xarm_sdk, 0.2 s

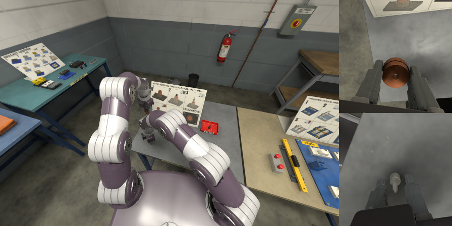R 366 191 35, 0 0 -100, 85 53 1, 29. L 517 231 179, 0 -1 -100, -41 -91 0, 39. Base. Camera 20 13 771, 64 9 -76, 13 -99 0
right.set_servo_cartesian([365.7, 191.2, 35.1, 179.6, -0.1, 121.8])
right.set_gripper_position(265)
left.set_servo_cartesian([516.7, 231.3, 178.9, 179.8, -0.4, -24.4])
left.set_gripper_position(351)
base.move(0.0, 0.0, 0.0)

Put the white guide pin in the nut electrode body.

right.set_servo_cartesian([365.1, 191.3, 32.6, 179.5, -0.1, 121.8])
left.set_servo_cartesian([516.6, 231.4, 179.4, 179.8, -0.4, -24.4])
left.set_gripper_position(238)
